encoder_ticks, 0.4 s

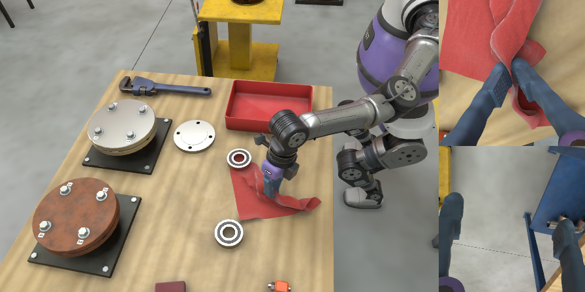R joints 119 9 -91 81 -62 98 -106, 445 6 201, 0 0 -100, 0 100 0, 100. L joints 82 68 -59 37 -114 92 -66, 463 779 40, 11 14 -98, -52 -84 -17, 2. Torso joints 161. Camera 455 1271 809, 17 -62 -77, -98 -20 -6
3400,2151,1014,2968,1339,3162,837,100,2984,2822,1372,2468,754,3093,1296,2,161

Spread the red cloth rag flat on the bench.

3400,2150,1014,2967,1339,3162,837,100,2964,2836,1374,2495,759,3068,1310,1,161
